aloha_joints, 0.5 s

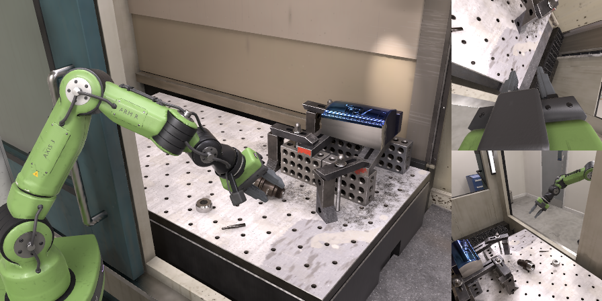R joints -31 31 -46 103 -39 4 -76, 554 92 223, 66 27 -70, 74 -3 68, 42. Torso joints 265. Camera 409 -822 838, 5 87 -48, 99 -9 -6
[-0.538, 0.545, -0.811, 1.801, -0.677, 0.061, -1.328, 0.44, 0.265]

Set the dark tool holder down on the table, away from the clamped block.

[-0.465, 0.803, -0.501, 1.500, -0.756, 0.130, -0.639, 0.44, 0.266]
